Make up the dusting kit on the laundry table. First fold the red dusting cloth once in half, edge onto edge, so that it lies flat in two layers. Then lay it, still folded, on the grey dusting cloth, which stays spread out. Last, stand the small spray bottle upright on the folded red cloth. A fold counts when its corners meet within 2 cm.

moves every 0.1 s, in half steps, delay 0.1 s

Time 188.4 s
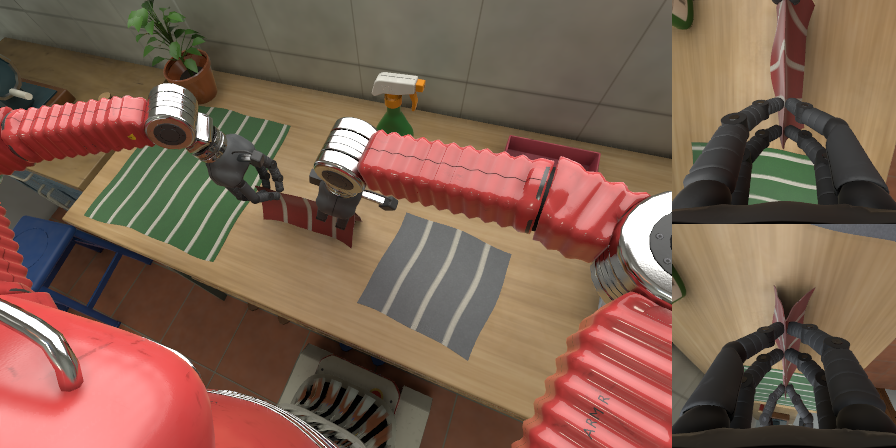C562 R480649333479594527464519408000t518494648i518510648m482508649r482492649e562582274 L446649346533594505464518409000t519508648i518492649m482492648r482508648e346584324

R483542455512500496500 L484542457512500496500
R480550449507500496500i500486494 L480548449507500496500
R480546449507500496500 L479546448507500496500
R481540451505500497500 L479540452507500496500
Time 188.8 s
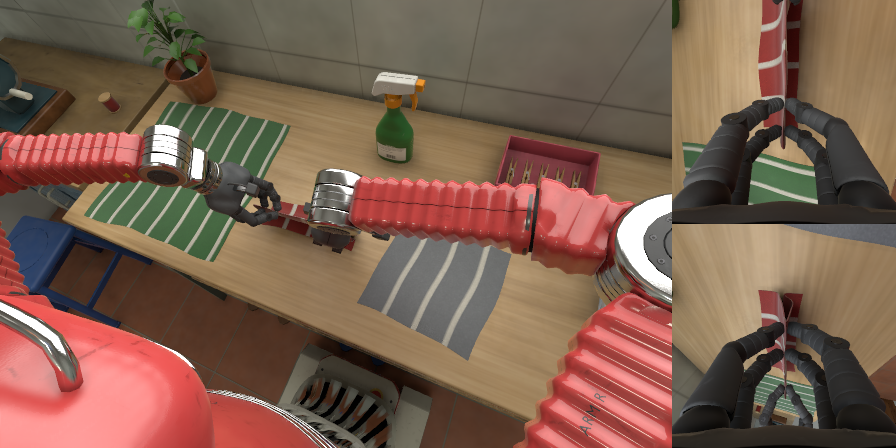C562 R476659322482592534465526410000t518494648i518510648m482508649r482492649e562585275 L441660336536592513464526410000t519508648i518492649m482492648r482508648e340589321

R483538455506500499500e493516508 L482538457505500497500
R484534461506500499500e489514510 L486534460504500498500e485514485
R486528465505500497500 L486528465504500498500
R490518473 L491518475504500500500
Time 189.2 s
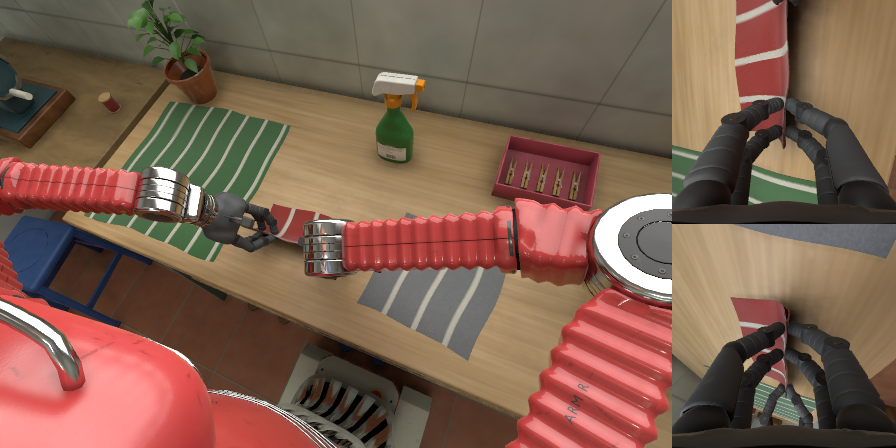C562 R473666314483591538465530411000t518494648i518510648m482508649r482492649e560588277 L438666328538591516465530411000t519508648i518492649m482492648r482508648e337593318

R493512483 L493512483
hold
hold
Rt500505497i500491496m500490495r500510495 Lt500493496i500509495m500507496r500493496
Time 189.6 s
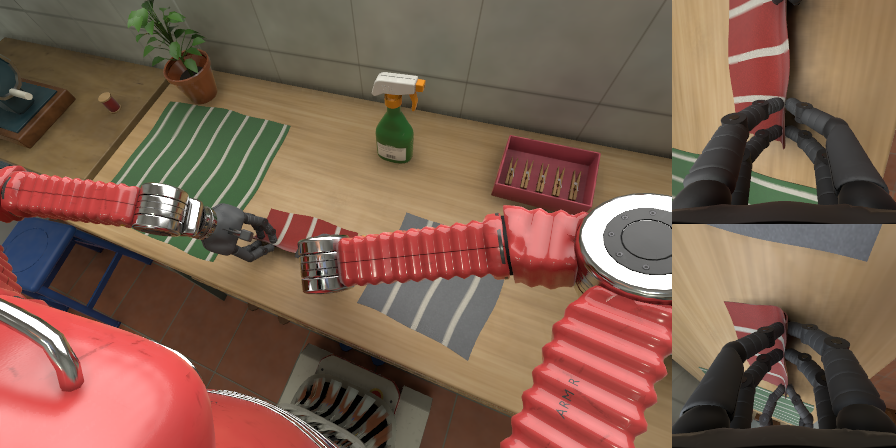C562 R473668313483591538465530411000t518494648i518510648m482508649r482492649e559589277 L438668327537591516465530411000t519508648i518492649m482492648r482508648e336594317

Rt500496499i500499498m500500497r500500497 Lt500501498i500500497m500499498r500501498
Rt500491498i500505498m500507497r500493497 Lt500507498i500493498m500493499r500507499
Rt500490499i500507498m500509498r500492498 Lt500508499i500492499m500492500r500508500
Lt500507500i500492500r500508500
